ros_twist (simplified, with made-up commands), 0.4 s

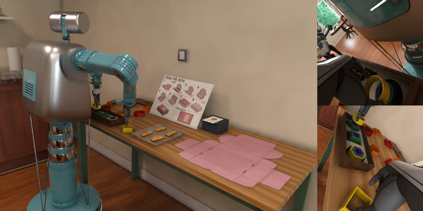R 275 -292 57, 0 0 -100, 62 78 0, 37, tips 15 11 125, 15 83 126, 6 43 74. L 288 55 77, 0 0 -100, 42 91 0, 34, tips 15 -13 124, 15 -81 126, 6 -44 63. Base. Camera -602 -1400 562, 69 67 -28, 71 -71 4

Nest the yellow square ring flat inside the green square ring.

right_twist: {linear: {x: -0.001, y: -0.022, z: -0.014}, angular: {x: 0.01, y: 0.00, z: -0.03}}
right_gripper: {position: 0.037}
right_thumb: {thumb_x: 0.000, thumb_y: 0.000, thumb_z: 0.000}
right_index: {index_x: 0.000, index_y: 0.000, index_z: 0.000}
right_middle: {middle_x: 0.000, middle_y: 0.000, middle_z: 0.000}
left_twist: {linear: {x: -0.009, y: 0.000, z: -0.019}, angular: {x: 0.00, y: 0.00, z: 0.00}}
left_gripper: {position: 0.019}
left_thumb: {thumb_x: 0.000, thumb_y: 0.000, thumb_z: 0.000}
left_index: {index_x: 0.000, index_y: 0.000, index_z: 0.000}
left_middle: {middle_x: 0.000, middle_y: 0.000, middle_z: 0.000}
cmd_vel: {linear: {x: 0.000, y: 0.000}, angular: {z: 0.000}}
